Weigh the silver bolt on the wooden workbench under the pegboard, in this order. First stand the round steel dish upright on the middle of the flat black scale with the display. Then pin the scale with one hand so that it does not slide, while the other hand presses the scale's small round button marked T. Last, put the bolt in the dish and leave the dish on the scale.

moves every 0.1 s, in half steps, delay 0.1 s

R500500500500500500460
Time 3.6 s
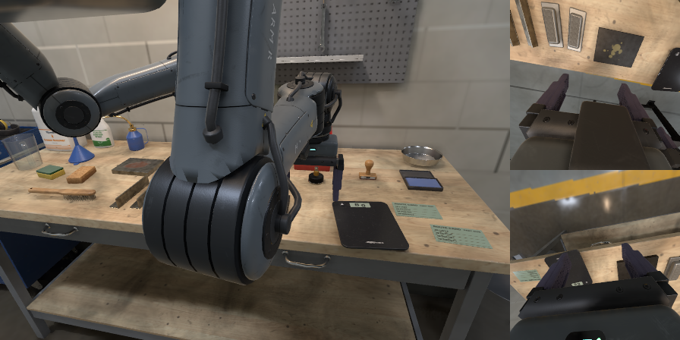C526 R525579383500600500402500522094e491530299 L475563445500600500598500478094e408526389

R505498504500496500460 L498500497502502499500
R512496509501492497460 L493498492502504499500
R522492515501484497500 L486498487503506498500
R533486522502478496500 L481496483505508497500
R539484528501474495467 L475498480507510496500
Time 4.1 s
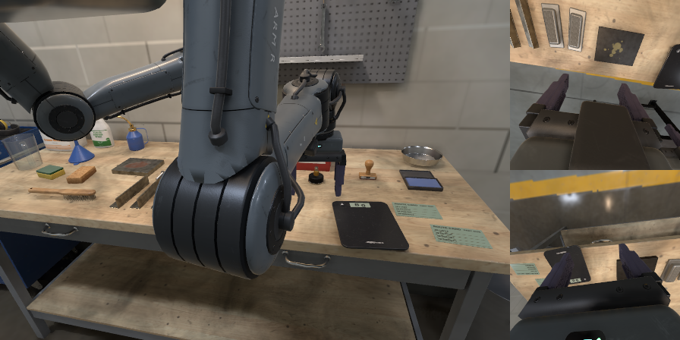C526 R530577386502600501401501510070e492531303 L472563442502600503597499474094e403528386

R543484531501470493500 L474498475509512495500
R548484532501468493500 L472498472507514496500
R547482533503468494500 L472496472507514496500
R548482535503470494500 L472494475509514495500
R547484533501470493500 L472496475509514495500
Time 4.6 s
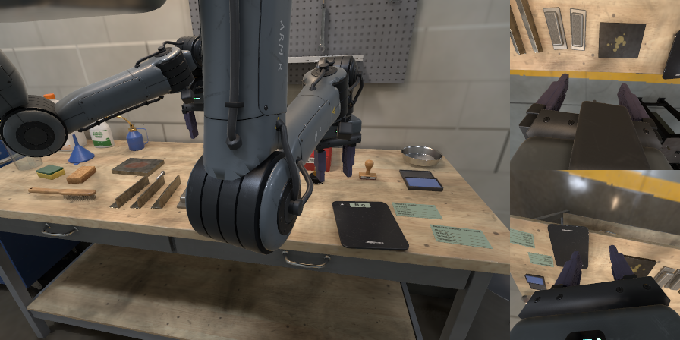C526 R542572395507600504402507481051e496535314 L464561435507599510592497462094e391533379

R548482535501468493500 L473498474506512494500
R549482534503468494500 L473496474506512494500
R548484532503468494500 L472496475509512495500
R547484533502468492500 L473496474509514495500
R547482533502468492500 L473496474509514495500
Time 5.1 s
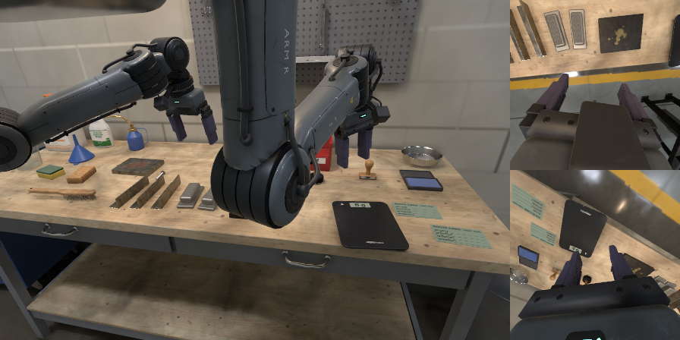C526 R556568404511599509413514452051e501536327 L457560428514598516587496450094e379535370

R547484533501468495500 L473496474507512496500
R541486532501472495500 L475496477507512496500
R534486527501478495500 L480496481507510496500
R527488519501482495500 L484498484505508497500
R520492514502486496500 L489498488
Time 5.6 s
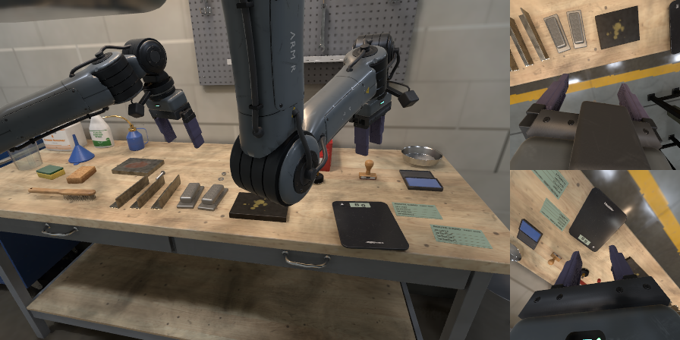C526 R566564412514598513428519433051e505536337 L451559422520596521581496441094e369535363

R512496509 L493498492502502499500
R505498504500498500500
hold
hold
hold
R500504500 L500504500
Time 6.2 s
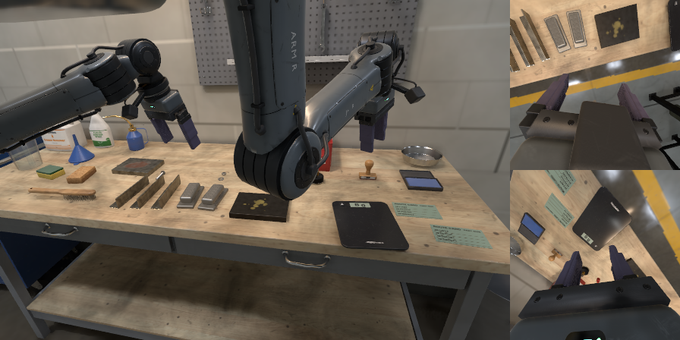C526 R568563413514598514431519430051e505536339 L450559421521595522580496440094e368535362

R500516500e501516497 L500516500e501516502
R499530498e501532497 L500530500e502532503
R499542498e499542498 L500542500e501542502
R500550500e499542498 L500550500e501542495
R500550500e499542498 L500550500e501542495
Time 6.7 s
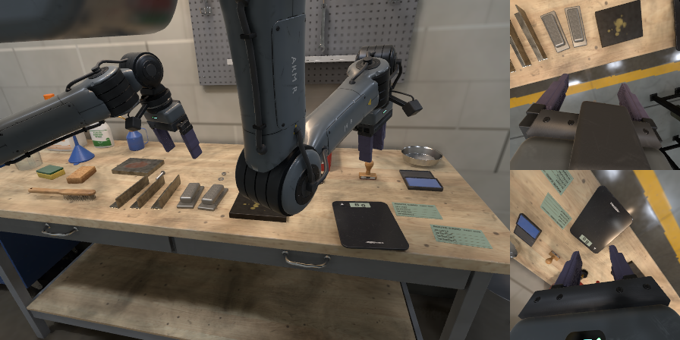C526 R568573413514598514431519430051e505544338 L450568421520595522580496440094e368543361

R500546500e501542497 L500546500e502542499
R500540500e500542500 L500540500e501542502
R500540500e500542500 L500540500e501542502
R500542500e500542500 L500542500e501542502
R500544500e500542500 L500544500e500542500
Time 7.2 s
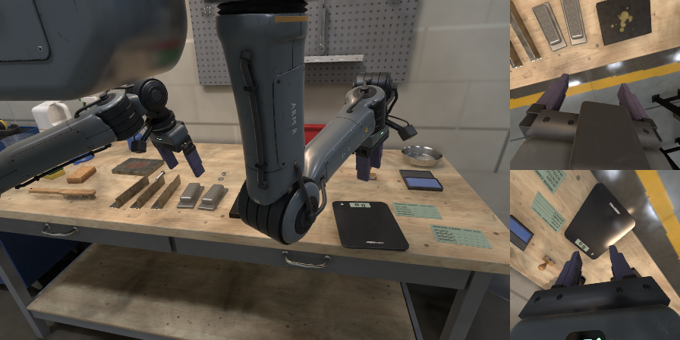C526 R568585413514598514431519430051e505556338 L450580421520595522580496440094e368555361

R500540500e500542500 L500540500e501542502
R500536500e498542501 L500536500e502542503
R500528500e500540504 L500528500e502540508
R500516500 L500516500
hold
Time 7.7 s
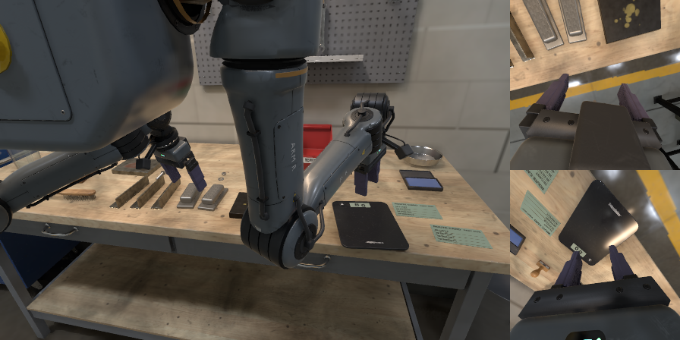C526 R567593413514598514431519430051e505566339 L450589421520595522580496440094e368565362

hold
hold
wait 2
B503500499
B509500497
B518500493
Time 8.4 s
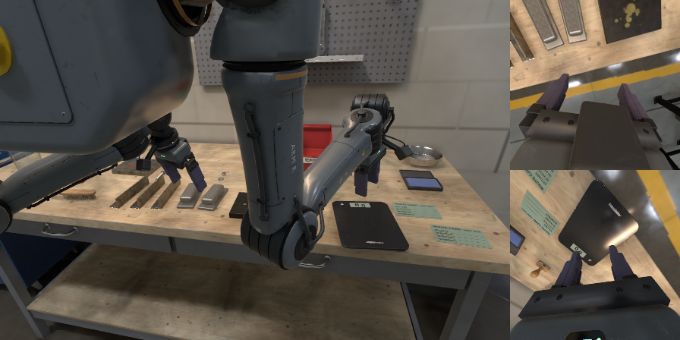C526 R568594413514598514431519430051e506566340 L450589421521595521580496440094e368565364

B528500490
B536500487
B544499485
B551499482
R502498503 B556499480
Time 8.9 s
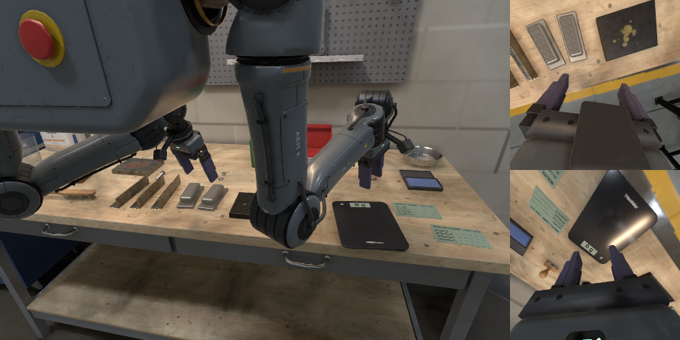C526 R576594425514598513428519434051e511566357 L459589439521595521577496436094e375565388

B561499478
B565498477
B567498476
B568499475
B568499475
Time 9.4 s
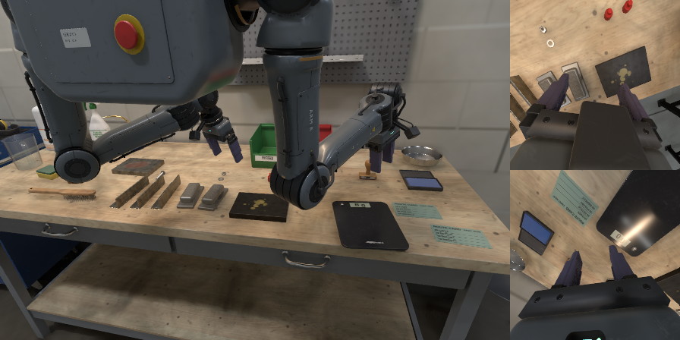C526 R593593447515598512422519440051e522566385 L477589471523595519571496430094e390565428

B566498476
B564498477
B560499479
B555499480
B549499482
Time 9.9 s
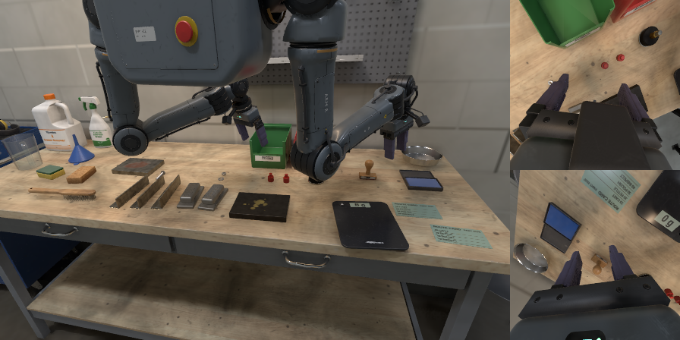C526 R611593468516598511417519447051e535566411 L498589502525595517565496424094e407565465

B542499485
B534500488
B526500491
B518500494
B508500497
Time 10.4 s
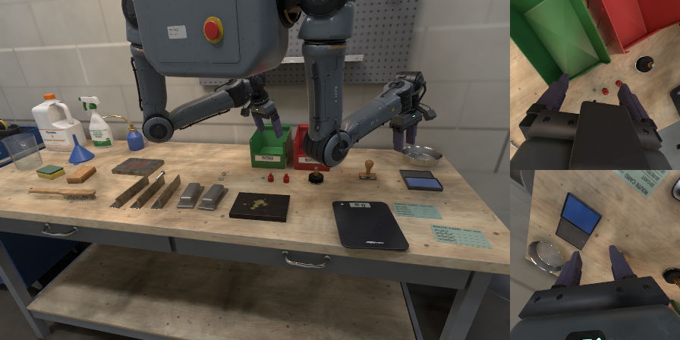C526 R623593478517598510415519452051e543566424 L511589518526595515561496421094e417565483

hold
hold
hold
hold
hold
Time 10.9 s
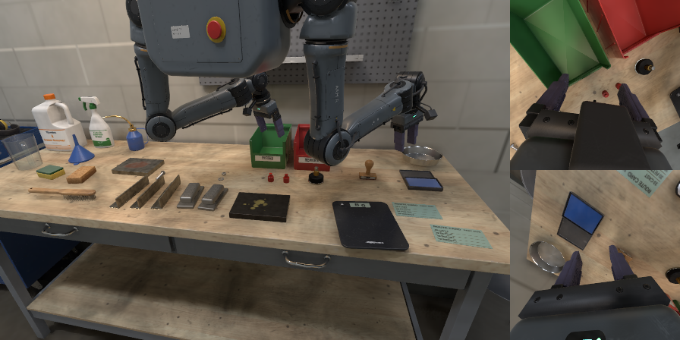C526 R623593478517598509415519452051e543566424 L512589518526595515561496421094e417565484

hold
R509504511500500500486
R519510526
R528518541
R534524552
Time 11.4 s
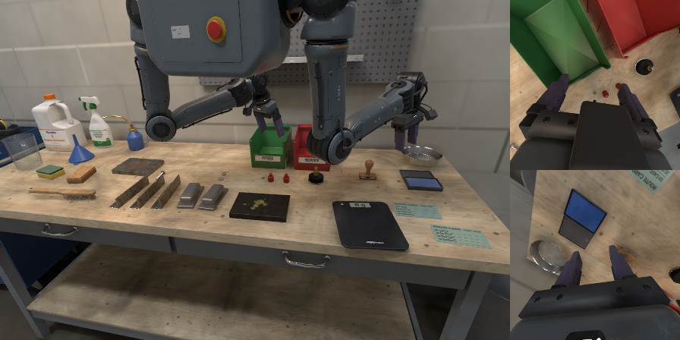C526 R626595482517598509414519452051e548565426 L512589518526595515561496421094e417565484

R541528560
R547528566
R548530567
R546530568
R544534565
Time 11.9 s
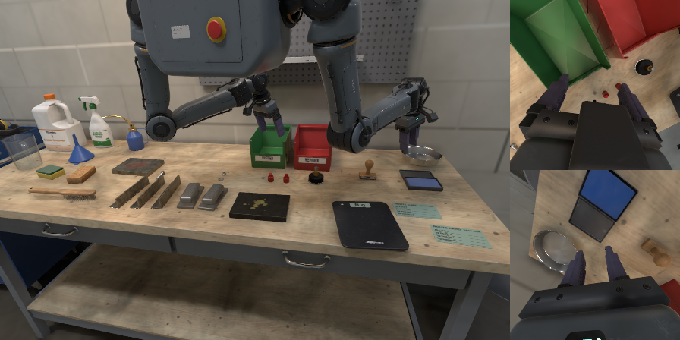C526 R638603500517598509414519452037e564560436 L512589518526595515561496421094e417565484

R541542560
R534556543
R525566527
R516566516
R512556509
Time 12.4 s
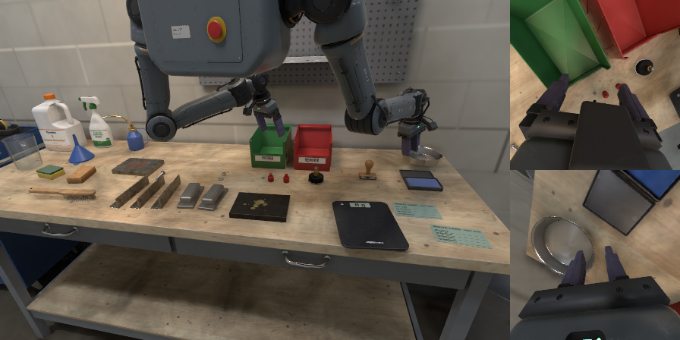C526 R647618512516598509414519452037e575552444 L512589518526595515561496421094e417565484

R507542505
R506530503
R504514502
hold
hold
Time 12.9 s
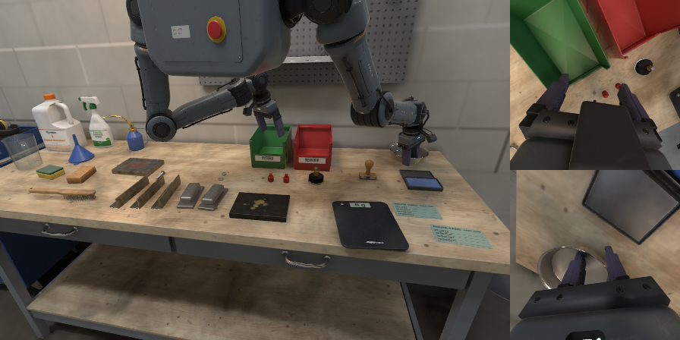C526 R649626513517598510415519452038e577550446 L512589518526595515561496421094e417565484

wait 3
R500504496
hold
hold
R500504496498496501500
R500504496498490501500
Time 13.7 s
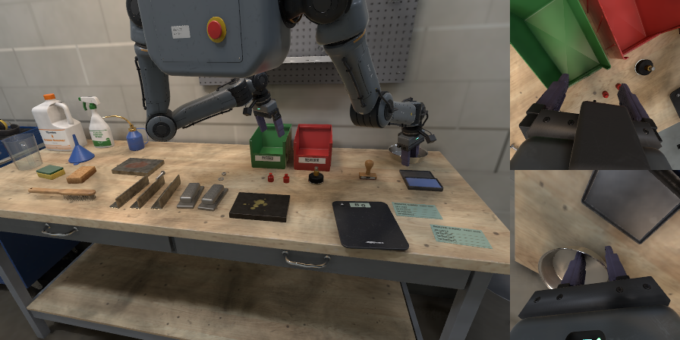C526 R649626513517598510416520450038e577550446 L512589518526595515561496421094e417565484

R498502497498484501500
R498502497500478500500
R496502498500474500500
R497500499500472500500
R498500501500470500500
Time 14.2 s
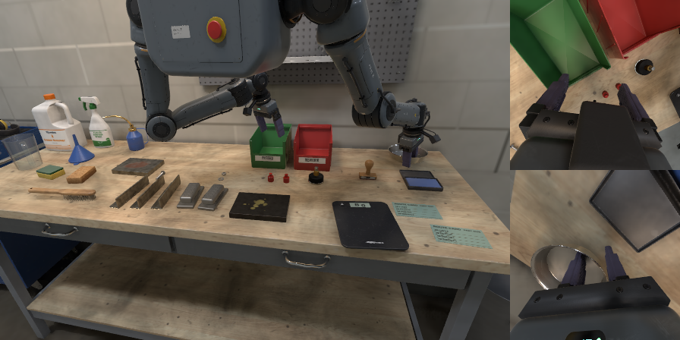C526 R648627512515598513428519433037e579550444 L512589518526595515561496421094e417565484

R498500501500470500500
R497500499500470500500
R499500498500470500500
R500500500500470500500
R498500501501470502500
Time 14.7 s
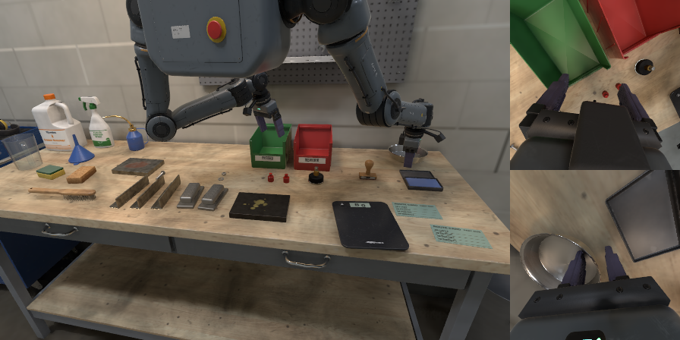C526 R648627512510598516451519415037e581549443 L512589518526595515561496421094e417565484

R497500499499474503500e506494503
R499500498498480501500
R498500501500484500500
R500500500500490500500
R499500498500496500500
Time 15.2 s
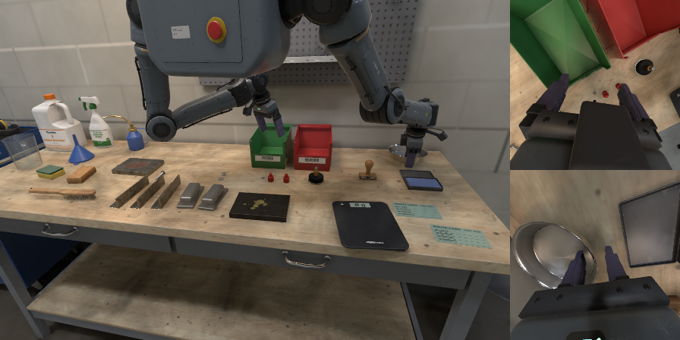C526 R648627512507598518467519408037e583547444 L512589518526595515561496421094e417565484

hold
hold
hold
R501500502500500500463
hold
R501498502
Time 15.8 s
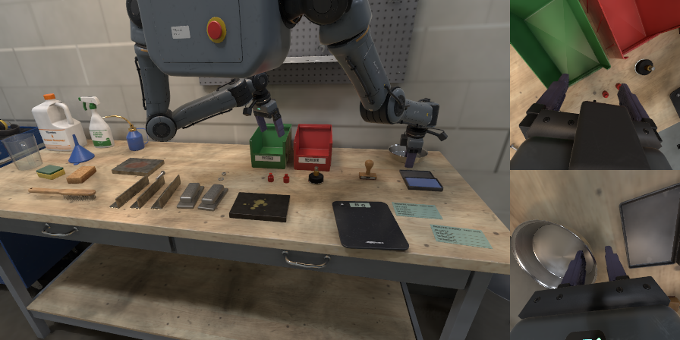C526 R648627512507598518467519407037e583547444 L512589518526595515561496421094e417565484

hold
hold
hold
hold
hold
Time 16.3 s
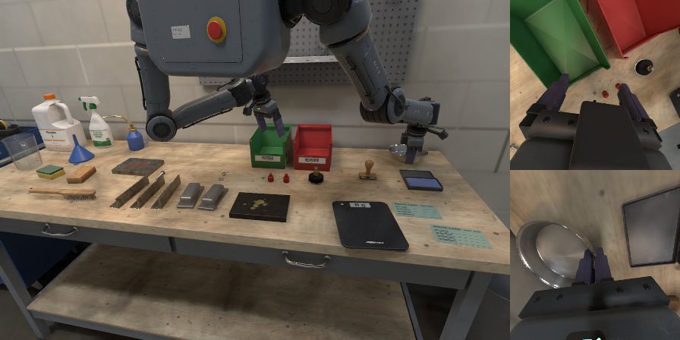C526 R648625513507598520467521408008e583548443 L512589518526595515561496421094e417565484

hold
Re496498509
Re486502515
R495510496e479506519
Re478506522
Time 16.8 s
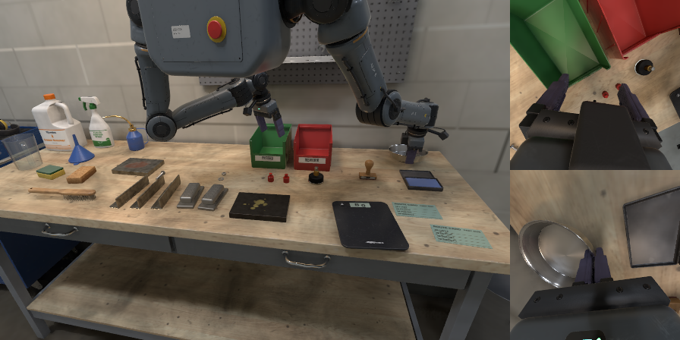C526 R648625513507597521468522408008e579550445 L512589518526595515561496421094e417565484

Re481502523
Re483498523
R495506496e486498520
R493494495496500500500
R493478495500500500500
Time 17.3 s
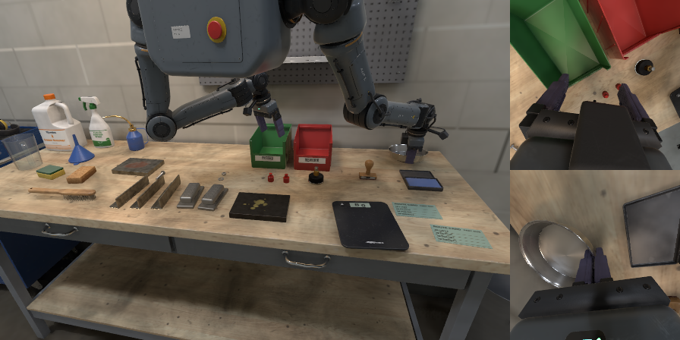C526 R648625513508598521467522408007e574551449 L512589519526595515561496421094e417565484

R492460498508500498500
R493444499511500496500
R485436497511500496500
R474438492510500497500
R464444486508500498500
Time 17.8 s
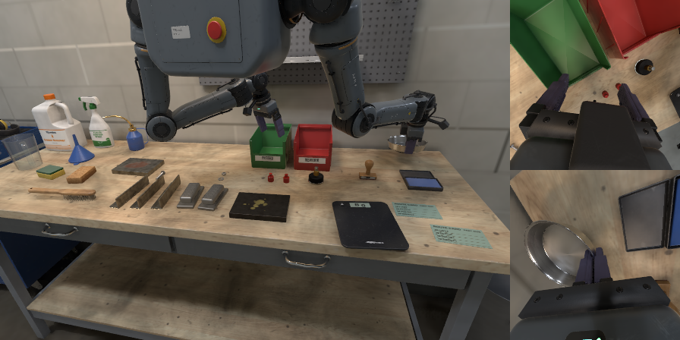C526 R643610511510596528468529410007e563557446 L512589518526595515561496421094e417565484

R456448484
R451452482
R447456480
R444460479502502499500
R441466481502504499500
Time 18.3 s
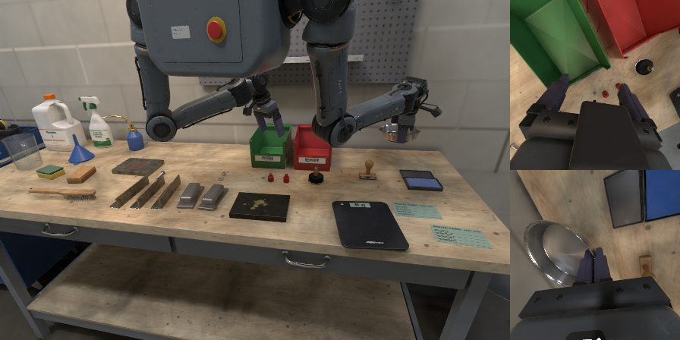C526 R631599507511595529468531410007e551561444 L512589518526595515561496421094e417565484

R439472482500506500500
R437480483501508502500
R436486481503510501500
R432490481502512499500
R431490480500512500500e462508437
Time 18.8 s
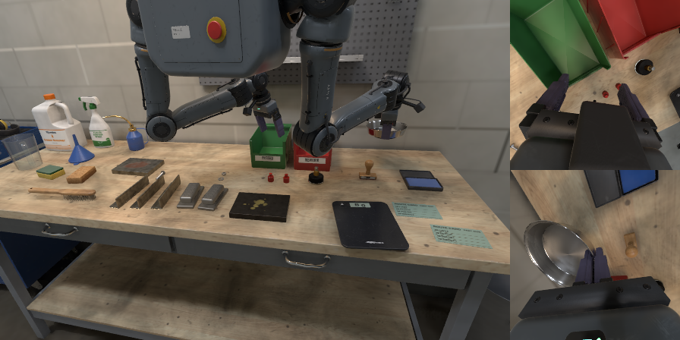C526 R611593501514595528460531414007e535565433 L512589518526595515561496421094e417565484

R432490481500512500500
R432492481503512501500
R435494482503510501500
R444494486500508500500
R457494490500508500500
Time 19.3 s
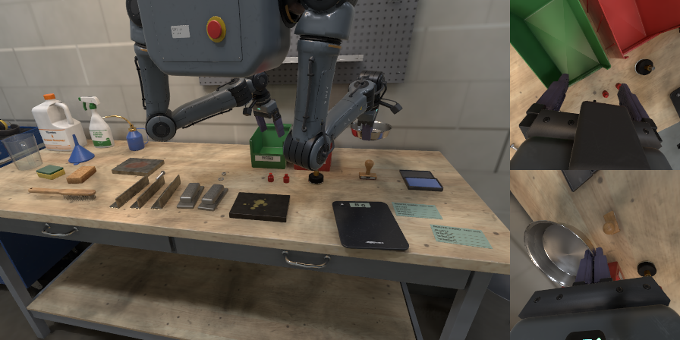C526 R595591496516595527452531418007e529565418 L512589518526595515561496421094e417565484

R471496494
R482498497503502501500
R491498500502502499500
hold
R502498499
